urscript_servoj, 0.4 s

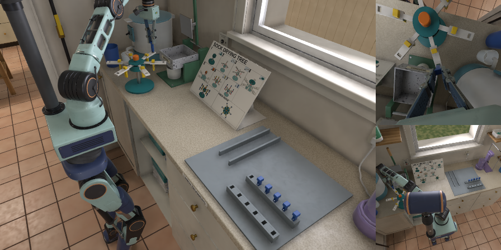R joints -47 54 -11 39 9 88 11, 514 450 234, 0 0 -100, -48 88 0, 19. Torso joints 431. Base. Camera -48 -913 793, 39 67 -63, 86 -51 0
servoj([-0.8172, 0.9355, -0.1967, 0.6804, 0.1562, 1.5326, 0.1931])
rq_move(220)
set_torso([0.431])
set_base([0.000, 0.000, 0.0000])

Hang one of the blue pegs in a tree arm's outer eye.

servoj([-0.8199, 0.9324, -0.1963, 0.6959, 0.1556, 1.5196, 0.1934])
rq_move(255)
